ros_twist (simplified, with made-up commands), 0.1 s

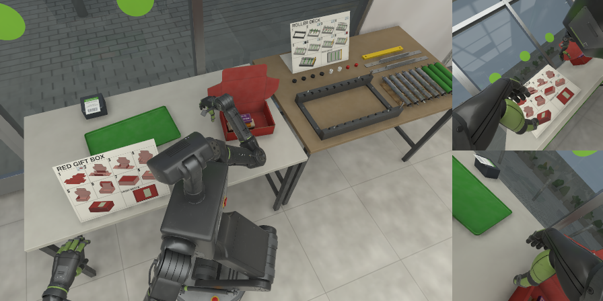R 120 -577 154, 8 -8 -99, 74 -66 11, 78, tips 15 1 125, 21 93 126, 4 93 125, -12 94 122, -28 95 107. L 356 218 283, 9 -61 -79, -10 78 -62, 51, tips 15 -14 124, 21 -79 125, 4 -80 125, -12 -80 122, -28 -82 109. Base. Camera -142 396 1319, 9 -55 -83, -98 -19 2

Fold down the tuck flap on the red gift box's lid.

right_twist: {linear: {x: 0.003, y: -0.004, z: -0.003}, angular: {x: 0.00, y: 0.00, z: 0.00}}
right_gripper: {position: 0.077}
right_thumb: {thumb_x: 0.000, thumb_y: 0.000, thumb_z: 0.000}
right_index: {index_x: 0.000, index_y: 0.000, index_z: 0.000}
right_middle: {middle_x: 0.000, middle_y: 0.000, middle_z: 0.000}
right_ring: {ring_x: 0.000, ring_y: 0.000, ring_z: 0.000}
right_little: {little_x: 0.000, little_y: 0.000, little_z: 0.000}
left_twist: {linear: {x: 0.004, y: -0.005, z: 0.000}, angular: {x: 0.00, y: 0.00, z: 0.00}}
left_gripper: {position: 0.051}
left_thumb: {thumb_x: 0.000, thumb_y: 0.000, thumb_z: 0.000}
left_index: {index_x: 0.000, index_y: 0.000, index_z: 0.000}
left_middle: {middle_x: 0.000, middle_y: 0.000, middle_z: 0.000}
left_ring: {ring_x: 0.000, ring_y: 0.000, ring_z: 0.000}
left_little: {little_x: 0.000, little_y: 0.000, little_z: 0.000}
cmd_vel: {linear: {x: -0.041, y: -0.034}, angular: {z: -0.36}}
